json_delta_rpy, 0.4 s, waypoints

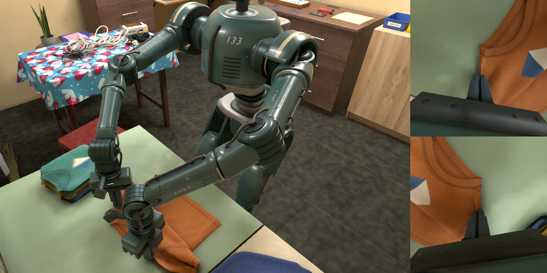R 548 5 18, 0 0 -100, 87 -50 0, 3. L 571 215 15, 0 0 -100, -94 -34 0, 3. Base. Camera 747 640 738, -53 -59 -61, -75 67 -1

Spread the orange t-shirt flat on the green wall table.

{"right": {"position": {"x": -0.8, "y": -0.7, "z": 1.0}, "rotation": {"roll": 0.2, "pitch": -0.9, "yaw": 0.3}, "grip": 0.05}, "left": {"position": {"x": -0.7, "y": 0.1, "z": 3.8}, "rotation": {"roll": -0.2, "pitch": -0.1, "yaw": -0.2}, "grip": 0.05}, "base": {"forward": -0.2, "left": -0.1, "turn_left": 0.0}}
